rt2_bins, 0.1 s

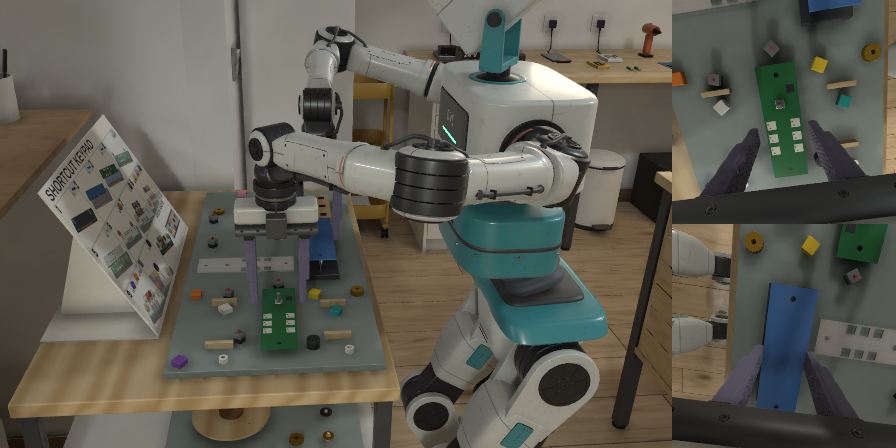R 387 -34 67, 0 0 -100, 100 -1 0, 57. L 467 199 69, 0 0 -100, -100 0 0, 68. Base. Camera 460 1183 653, -8 -90 -42, -100 8 1

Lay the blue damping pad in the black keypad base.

0 128 127 128 128 128 128 153 128 128 128 128 128 128 119 128 128 128
